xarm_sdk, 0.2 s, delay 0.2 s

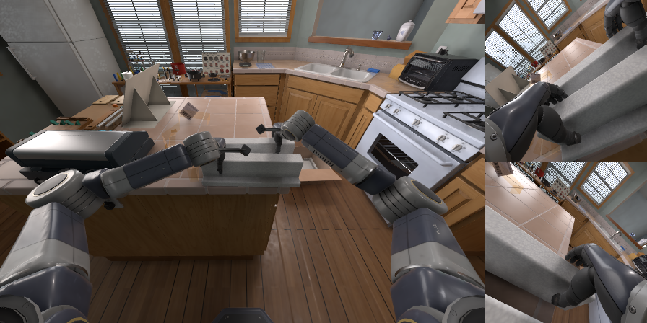R 688 -141 1002, 24 0 -97, 97 1 24, 80, tips 14 0 124, 21 94 126, 4 94 125, -13 94 122, -27 94 107. L 580 80 1002, 24 0 -97, -97 0 -24, 80, tips 15 1 125, 21 -94 126, 4 -94 125, -13 -95 122, -27 -92 108. Base. Head 0 41. Camera 118 0 1403, 75 0 -66, 0 -100 0
right.set_servo_cartesian([688.2, -141.1, 1001.7, 165.9, 0.1, 90.5])
right.set_gripper_position(706)
right.move_thumb(14.4, -0.4, 124.2)
right.move_index(21.0, 94.1, 125.6)
right.move_middle(3.6, 94.3, 125.3)
right.move_ring(-12.9, 94.2, 121.7)
right.move_little(-27.2, 94.1, 107.4)
left.set_servo_cartesian([579.7, 80.5, 1002.1, -165.9, 0.0, -89.8])
left.set_gripper_position(708)
left.move_thumb(15.1, 0.8, 124.7)
left.move_index(20.8, -93.9, 125.6)
left.move_middle(3.6, -94.4, 125.3)
left.move_ring(-12.7, -94.8, 121.7)
left.move_little(-26.9, -92.1, 108.1)
base.move(0.0, 0.0, 0.0)
head.move(0.1, 41.3)

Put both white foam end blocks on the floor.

right.set_servo_cartesian([688.5, -141.2, 991.8, 166.0, 0.1, 90.7])
right.set_gripper_position(423)
right.move_thumb(15.2, 17.2, 124.3)
right.move_index(20.9, 78.4, 125.7)
right.move_middle(3.7, 77.1, 125.4)
right.move_ring(-12.9, 76.9, 121.8)
right.move_little(-27.2, 76.0, 109.3)
left.set_servo_cartesian([579.9, 81.3, 992.4, -165.9, 0.0, -89.7])
left.set_gripper_position(457)
left.move_thumb(15.2, -13.2, 124.8)
left.move_index(20.8, -78.2, 125.6)
left.move_middle(3.6, -77.1, 125.4)
left.move_ring(-12.6, -77.4, 121.8)
left.move_little(-27.2, -90.3, 109.3)
base.move(0.0, -0.3, 0.0)
head.move(0.0, 41.3)
